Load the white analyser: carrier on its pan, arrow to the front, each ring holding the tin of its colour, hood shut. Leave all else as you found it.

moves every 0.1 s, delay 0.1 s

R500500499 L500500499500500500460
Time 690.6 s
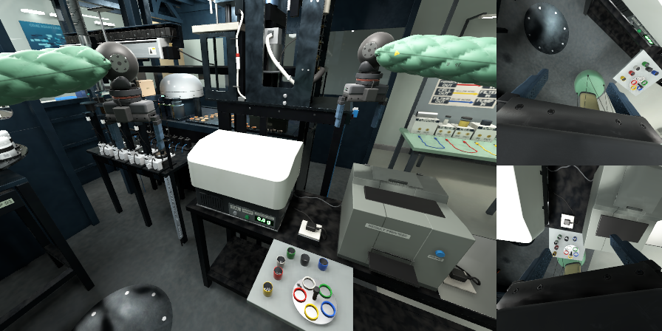C528 R593547407500600500600500496110e664512304 L425555378500600500600500496110e331521297 E502528

L502504500501500500460
L505511501504501499460
L510522505507503498461
L515534509510504498500
L518541512513505497500e498514504
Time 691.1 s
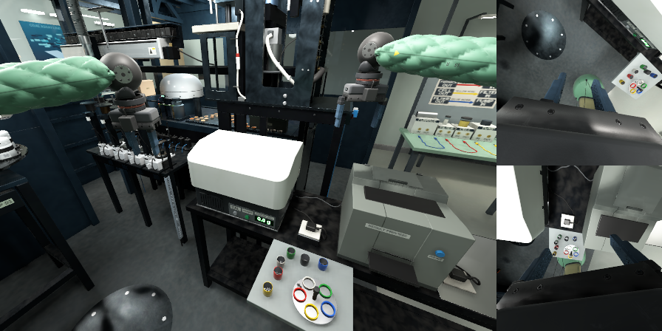C528 R593547407500600500600500496110e664512305 L428562381502600507600499494048e330523298 E502528

L520543513515505496500e498516504
L521543514515505496500e499516506
L521543515515506496500e501517508
L522542517515506496500e502517510
L522543519515506496500
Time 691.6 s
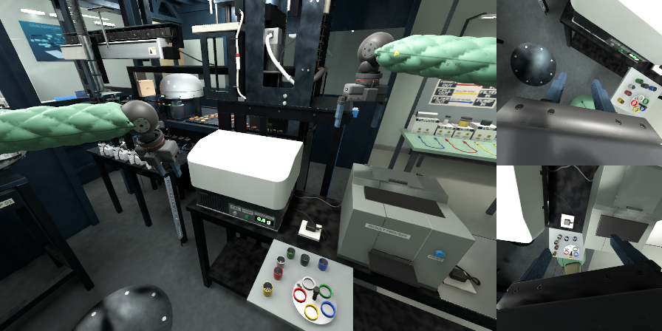C528 R593547407500600500600500496110e664512304 L439586389510594533598496483048e329532300 E502528

L523542520515506496500
L523539520515505496500
L524539521516505496500e509519518
L524538522516505497500
L524537523515505497500
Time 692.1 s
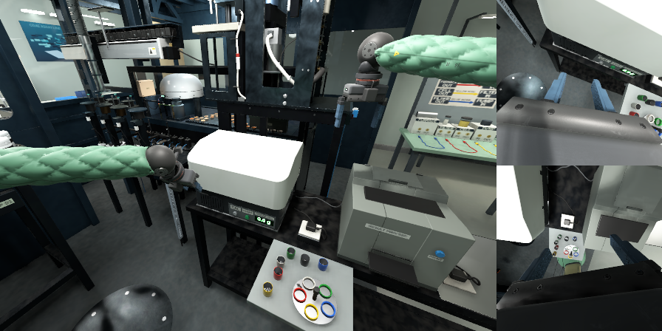C528 R593547407500600500600500496110e664512304 L452608401520580556596496471048e332542308 E502528

L524537524515506496500
L523535525515506496500
L523534524514505496500e516533521
Re498500502 L519527519512504497500e513527516
L513519512509503498500
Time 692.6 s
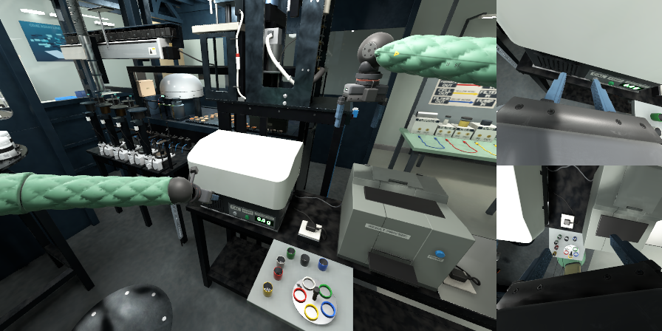C528 R593547407500600500600500496110e664512304 L465627414531562572592499461048e339558319 E502528

R500500498 L506510506
L503504502502501499500
L501500501
hold
hold
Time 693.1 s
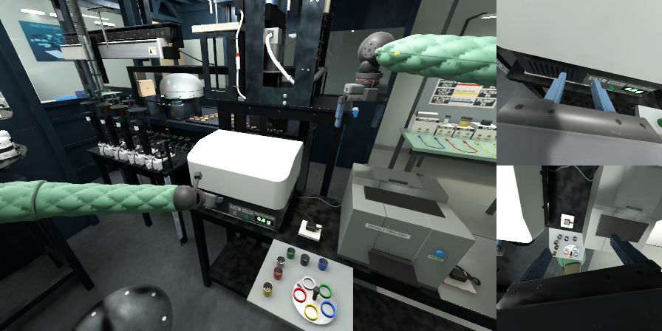C528 R593547406500600500600500496110e664511304 L467631417534557575591500459048e341564321 E502528

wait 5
L502505504
L505510511
L508513517500499501500
L508511519
L506500513
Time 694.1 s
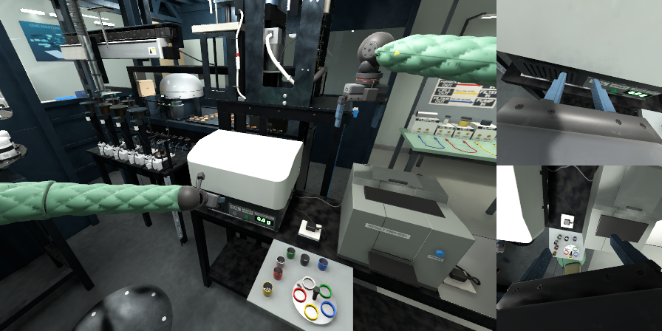C528 R593547407500600500600500496110e664511304 L469634422533558575591500459048e345566325 E502528

L502486505e504488505
L499469498e499479500
Re498501503 L498453496e495474495
L499444497e494470494
L500442500e498470496
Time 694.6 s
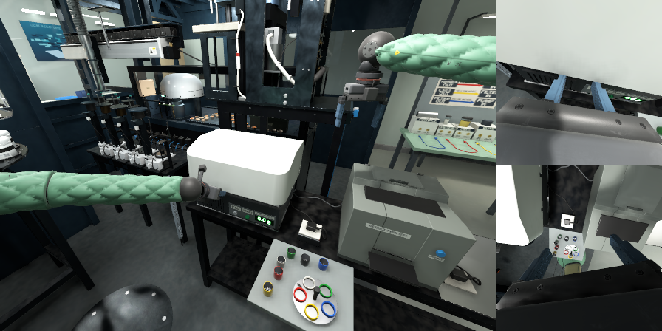C528 R593547406500600500600500496110e664511304 L470624423533559574591500459048e345559325 E502528

L502444504e499472497
L503443506e501473498
L505444509e506473502
L506445511e507473503
L507447513e509473504
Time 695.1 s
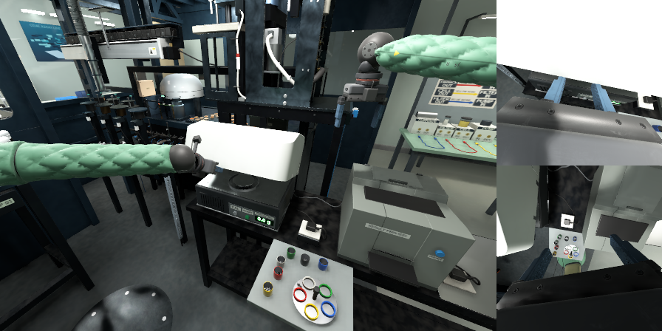C528 R593547407500600500600500496110e664511305 L469594422533558574591500459048e343543322 E502528

L508448515e512474506
L509448517e515473508
L508447517e516473508
L509451519e516477509
L510451521e520477511
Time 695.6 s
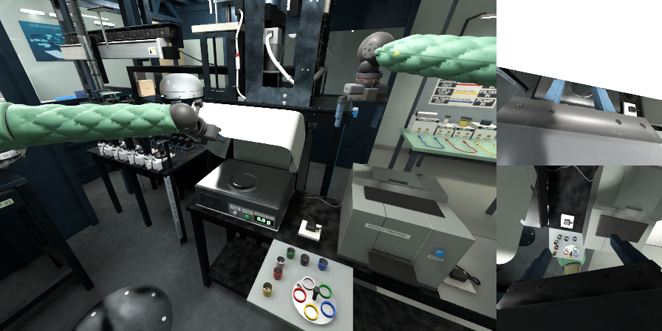C528 R593547407500600500600500496110e664511304 L473565430533558575591500460048e348528323 E502528

L511454524e522479513
L512456525e524481514
L511463524e523485514
L509470519e520488512
L504475509e512491506
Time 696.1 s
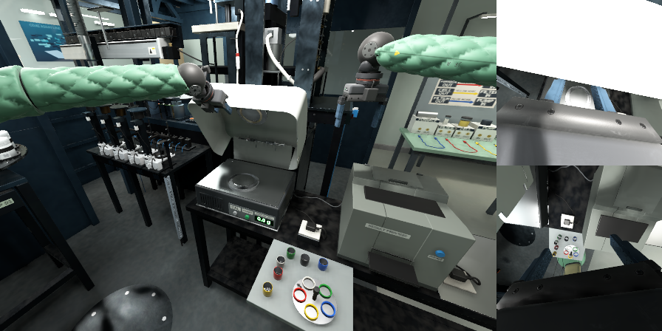C528 R593547406500600500600500496110e664511304 L479541444533558575591500459048e359516329 E502528

L498482495e502493498
L492491478500500500500
L491502466498500501500
L500520465496500502500
L511534469493500503500e501502502
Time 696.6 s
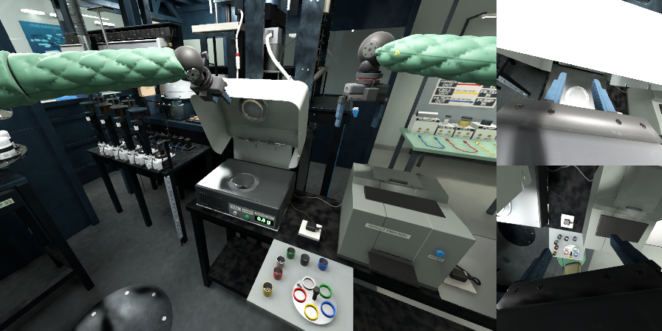C528 R593547406500600500600500496110e664511304 L478534438532559574592501460048e357513326 E502528

L518543472491500504500e509500508
L521544472491500504500e512503512
L520545472491500504500e514505514
L519544472490500504500e515505515
L520544472490500504500e517505516
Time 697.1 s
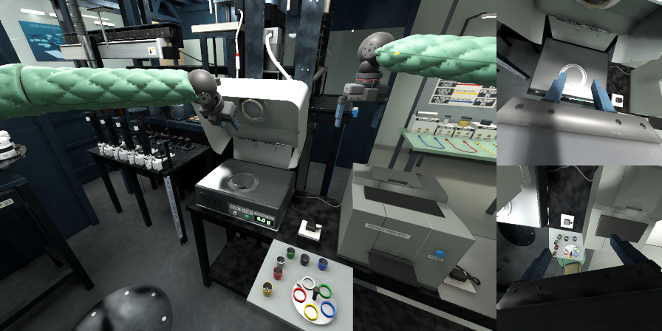C528 R593547406500600500600500496110e664511304 L487556423528571564592501460048e360514329 E502528

L520544472491500504500e518506516
L521546471491501504500e520507517
L520544472490500504500e521508518
L520543472490500504500e522509519
L520545471490500504500e523510519
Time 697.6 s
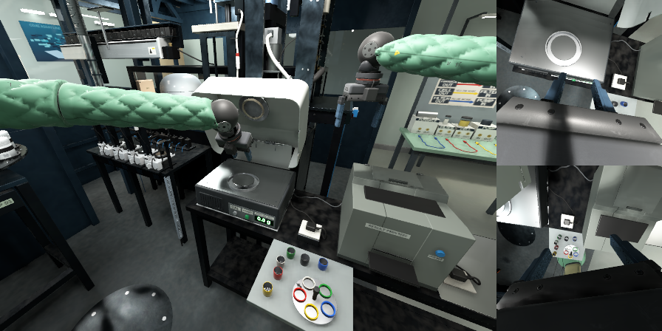C528 R593547406500600500600500496110e664511304 L499580408522584550591500460048e370517337 E502528

L520544471491500504500e525512519
L520544472491500504500e527515520
L519543473491500504500e527514519
L519543472491500504500e528515519
L520544471491500504500e529518519
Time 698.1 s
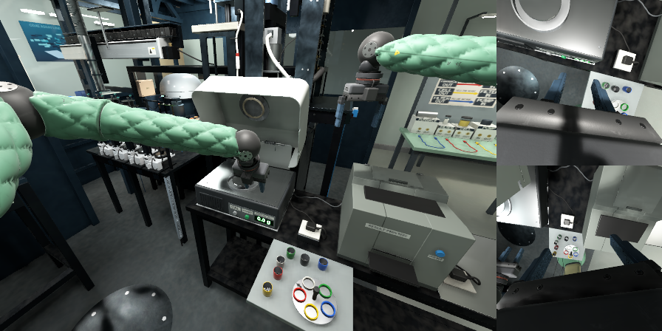C528 R593547406500600500600500496110e664511304 L510604393515593535592500460048e383523347 E502528

L519543472491500504500e529520518
L519544471490500504500e531522518
L519543472490500504500e531524517
L519543472491500504500e533526516
L519543471491500504500e531526514
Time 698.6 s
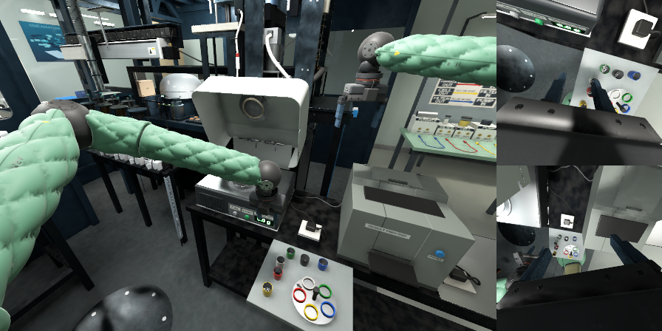C528 R593547406500600500600500496110e664511304 L521629377507598517592501460048e399533357 E502528

L519541473491500503500e532528513
L518539474492500503500e528527511
L513529479494500503500
L507519486496500502500
L503508494
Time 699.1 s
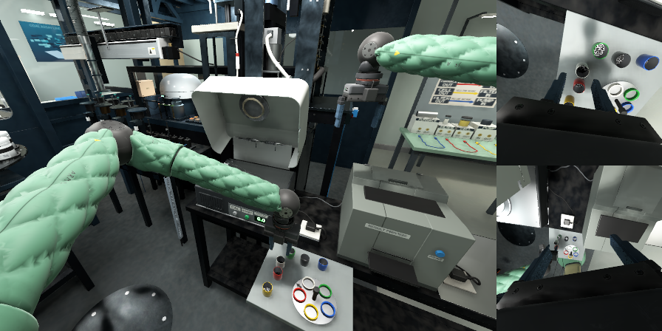C528 R592547406500600500600500496110e664511304 L531650364500600502592501460048e415546363 E502528

hold
hold
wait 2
L499501499
hold
L498501499
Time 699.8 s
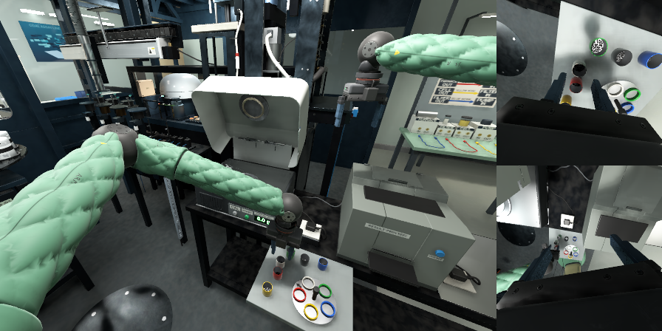C528 R592547406500600500600500496110e664511304 L532652362500600500592501460048e417548364 E502528

hold
hold
hold
L500505500
L500510501499500500500
L499517501
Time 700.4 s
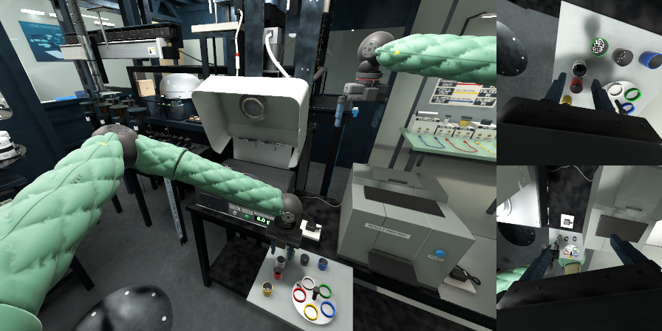C528 R592547406500600500600500496110e664511304 L532653362500600500592501460048e417549364 E502528

L499522501
L499519500
L500512499e503507501
L500506499e502502500
Re498502503
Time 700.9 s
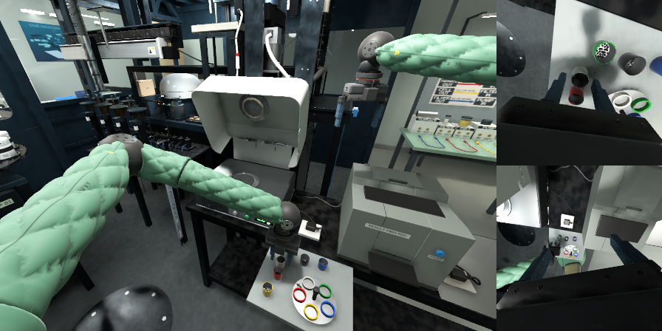C528 R592547406500600500600500496110e664511304 L532662363499600499592500460048e418555364 E502528

hold
L499499500500500499478
hold
hold
hold
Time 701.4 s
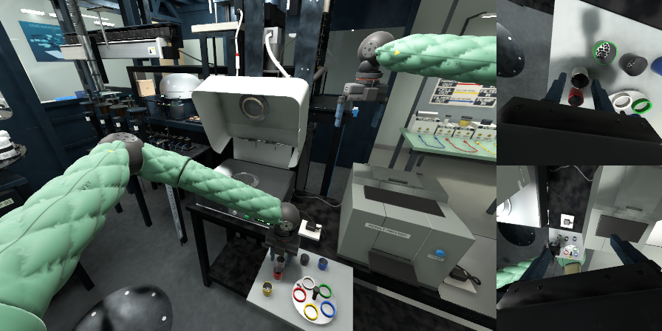C528 R592547406500600500600500496110e664511304 L532662363500600499592500460038e418554364 E502528

hold
L499500499
L499499499
L499493499
L501486498
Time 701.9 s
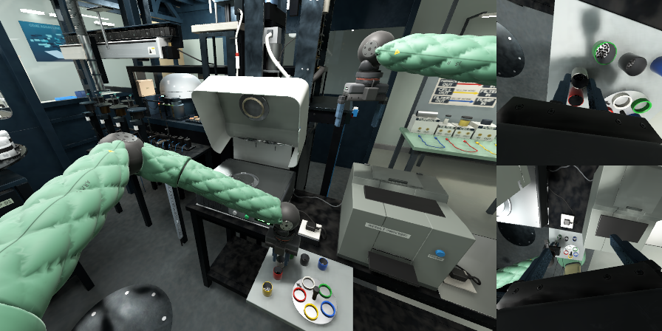C528 R592547406500600500600500496110e664511304 L532662363500600499592500460031e418554364 E502528

L506479492
L513476485
L523481476
L529490470
L532495467
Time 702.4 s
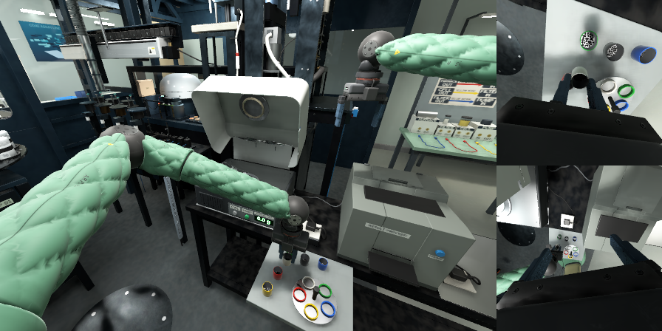C528 R592547406500600500600500496110e664511304 L538651357500600499592500460031e422549365 E502528

L530496469e535499503
L521497477e525498502
L513497484
L505500492
hold
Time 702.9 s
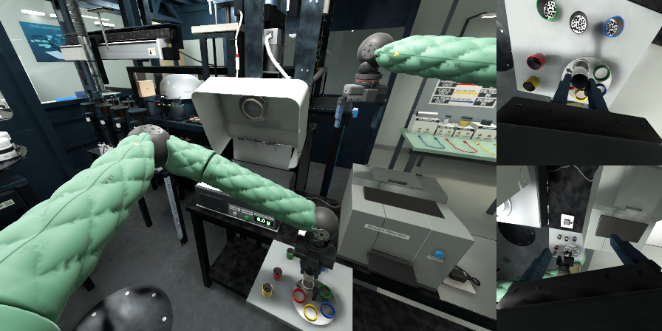C528 R592548406500600500600500496110e663512304 L552650343500600499592500460031e437549366 E502528

hold
hold
hold
hold
L500500499
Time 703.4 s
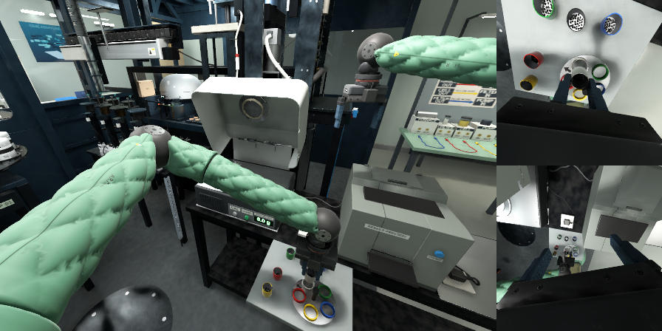C528 R592548406500600500600500496110e664512304 L552650343500600499592500460031e438550366 E502528

hold
hold
hold
L499506501501500500500
L500512502
L500518502
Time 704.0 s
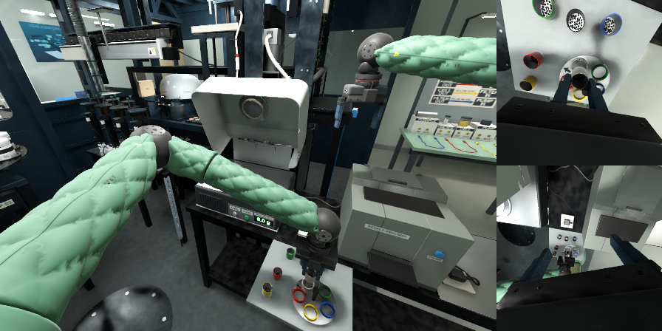C528 R592548406500600500600500496110e664512304 L553651343500600500592500460031e438550366 E502528

L500520502
L499518501501500500500
L499513500
L499506499
L499502499500500500510
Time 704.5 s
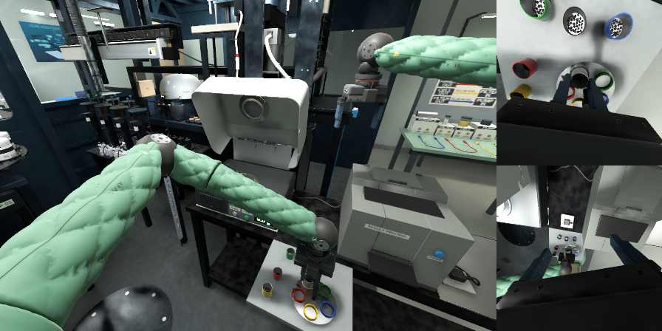C528 R592548406500600500600500496110e664512304 L553660344500600500592500460031e440556367 E502528

hold
hold
hold
L499499499
L499493500
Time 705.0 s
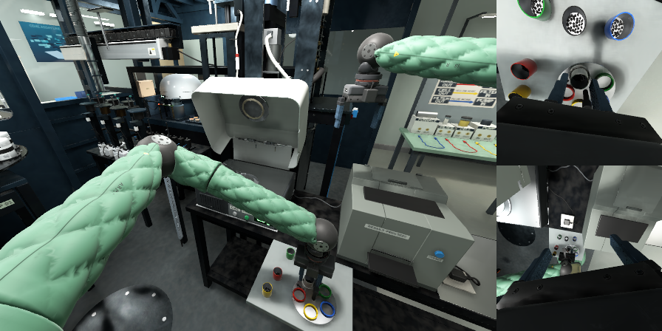C528 R592548406500600500600500496110e664512304 L553661344500600500592500460041e440557367 E502528

L498487502e499490499
L496486509500501500500
L492487518500503500500
L488489531500504500500
L485495540500504500500e481498500
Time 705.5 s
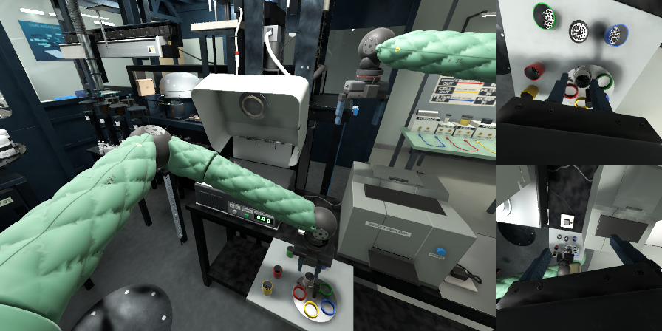C528 R592545406500600500600500496110e663510304 L551652349500600501591501458041e436549366 E502528

L484497542500504500500e483498499
L485497539500505500507e486501499
L489498529e489503499
L493496519501502500500
L496500507
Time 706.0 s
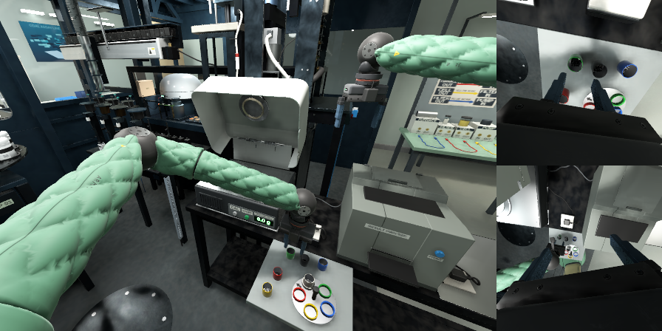C528 R592548406500600500600500496110e664511304 L544652369500600500587500451048e427550365 E502528

hold
L499501500
hold
L499501499
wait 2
L500505499500500499500
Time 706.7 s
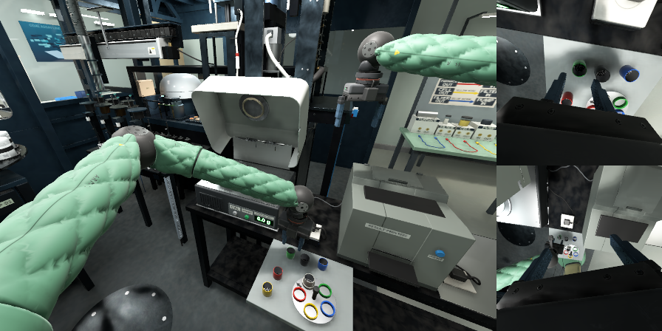C528 R592547406500600500600500496110e664511304 L543651372499600501587501450048e427550365 E502528

L500510500
L499518500
L500523500
L500520500e505513501
L499513500e503508502
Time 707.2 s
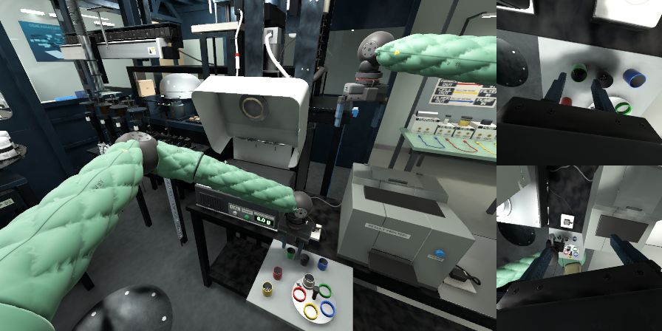C528 R592547406500600500600500496110e664511304 L544659372500600500587500450048e428555366 E502528

Re498500503 L499506499500500499500e502505500
hold
hold
L499498501500500500478
hold
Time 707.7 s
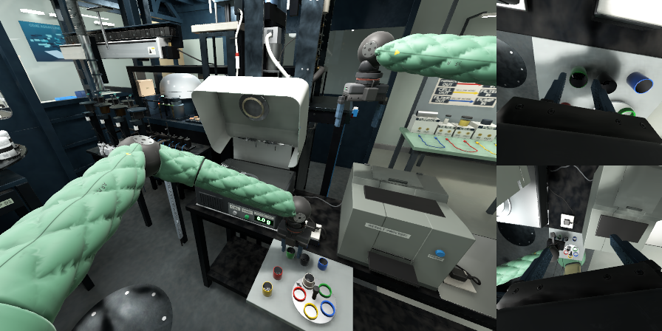C528 R592547406500600500600500496110e664511304 L544662372501600500587499450048e428556366 E502528

L499501499
hold
hold
hold
L500499499
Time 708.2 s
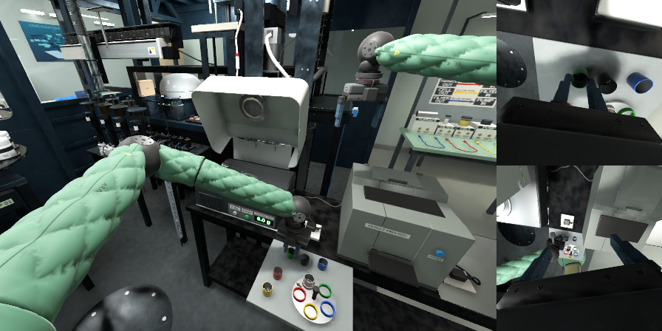C528 R592547406500600500600500496110e664511304 L543662372501600500587499450030e428557366 E502528

L500493499
L500485498
L502478493
L507476486
L515484474e516492501
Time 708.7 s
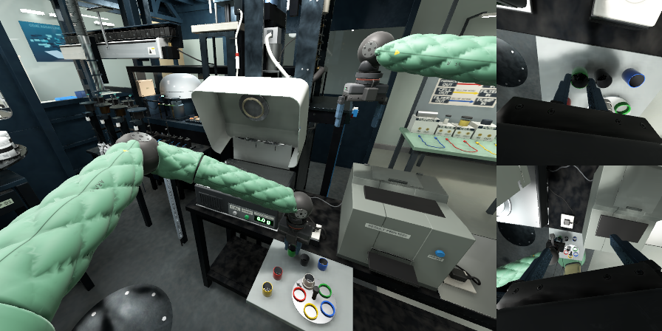C528 R592547406500600500600500496110e664511304 L544656371501600500587499450030e428553366 E502528

L522493463e524496502
Re498503504 L526499457e530500502
L526501457e531501501
L525501457
L523498460
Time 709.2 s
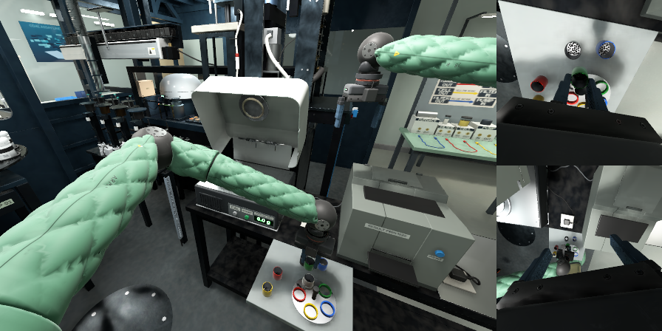C528 R592548406500600500600500496110e664512304 L556652352500600500587500450030e440550366 E502528

L517499468
L511499481
L505500491
L501502498
hold
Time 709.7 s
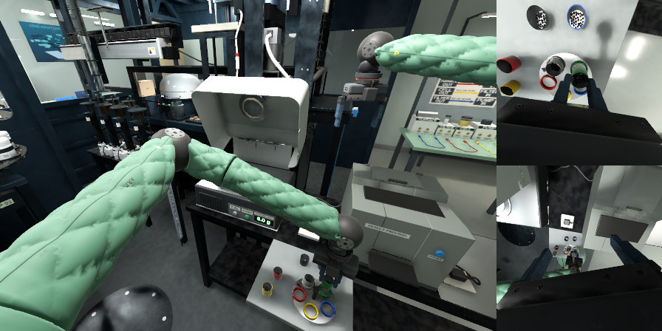C528 R592547406500600500600500496110e663511304 L565651338500600500587500450030e451552366 E502528

hold
L499500499
hold
hold
L498505499
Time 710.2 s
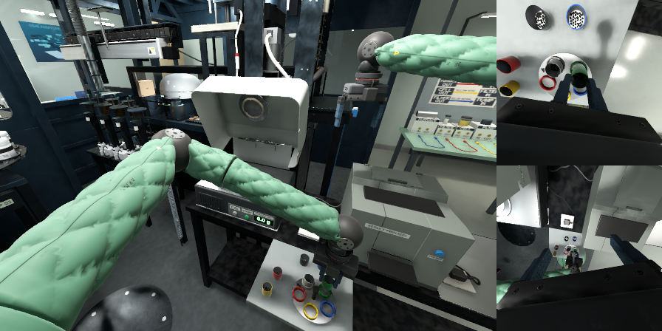C528 R592547406500600500600500496110e663511304 L565652338501600500587499450030e451552366 E502528

L498510499e503504500
L498515500
L499516500
L498515499
L499509499
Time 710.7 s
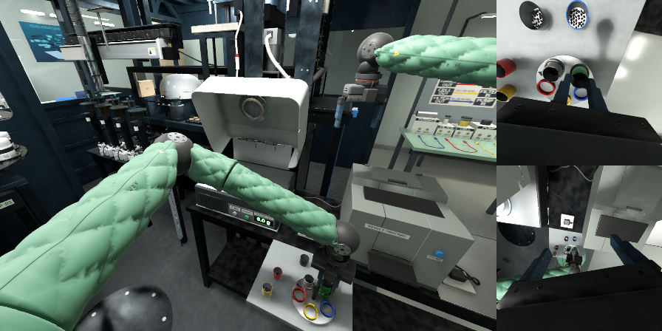C528 R592548406500600500600500496110e663512304 L564658338500600500587499450030e451555366 E502528

L499505499
L499503499500500501511
hold
L499502499500500500500
hold
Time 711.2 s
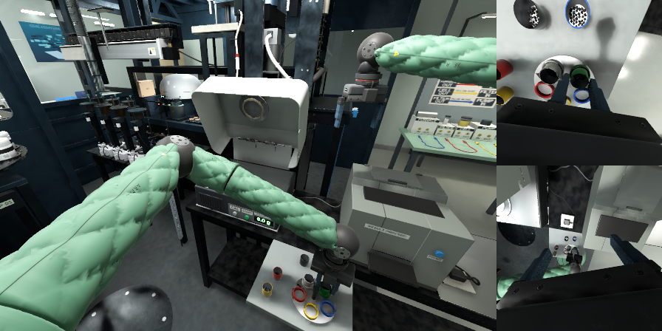C528 R592548406500600500600500496110e663512304 L564661338500600500587500450041e452557366 E502528

L499498499
L499492500500501500500
L500486504500503500500
L503484513500508500500
L506487522500514500500e502492499
